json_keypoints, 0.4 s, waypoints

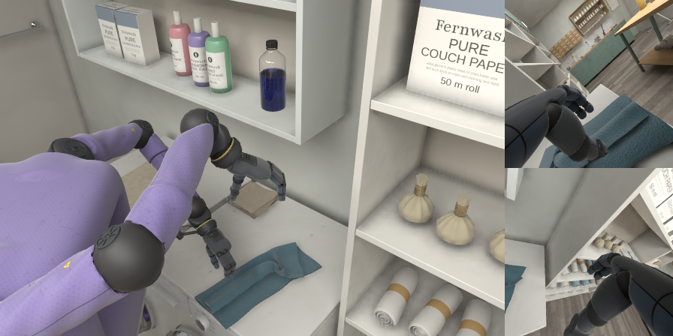R 490 73 509, 0 0 -100, 100 0 0, 83, tips 17 -11 104, 26 92 107, 7 92 107. L 378 256 90, 16 -22 -96, -62 74 -27, 50, tips 17 -7 105, 26 -73 107, 7 -73 107. Camera 478 -628 1062, 1 82 -57, 100 -4 -5
{"right": {"points": [490.4, 73.3, 629.4, 439.0, 73.1, 509.4, 541.6, 73.0, 509.3], "thumb": [16.7, -10.8, 104.2], "index": [26.3, 91.8, 106.6], "middle": [7.2, 91.8, 106.6]}, "left": {"points": [358.8, 281.5, 206.1, 356.1, 281.3, 81.1, 399.5, 229.9, 99.8], "thumb": [16.9, -7.4, 105.5], "index": [26.3, -72.8, 106.5], "middle": [7.2, -72.8, 106.5]}}

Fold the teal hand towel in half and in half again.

{"right": {"points": [490.3, 73.2, 629.9, 438.8, 73.1, 510.0, 541.4, 73.1, 509.8]}, "left": {"points": [358.0, 276.5, 206.8, 350.9, 277.2, 81.2, 403.3, 226.2, 100.8], "thumb": [16.9, -4.4, 105.5], "index": [26.3, -75.8, 106.5], "middle": [7.2, -75.8, 106.5]}}
